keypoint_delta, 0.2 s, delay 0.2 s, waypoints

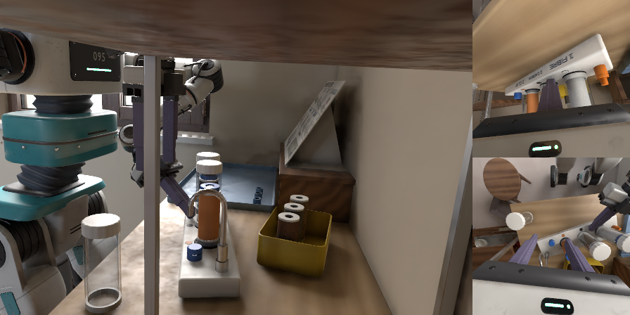R -140 152 640, 0 100 1, 37 -1 93, 72. L -94 324 822, 68 61 -42, 52 1 85, 0. Base. Camera 381, 1 21 98, 100 -5 0

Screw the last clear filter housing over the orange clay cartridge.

R470500460526500494474500506 L501502500500503503500503503 B500500500
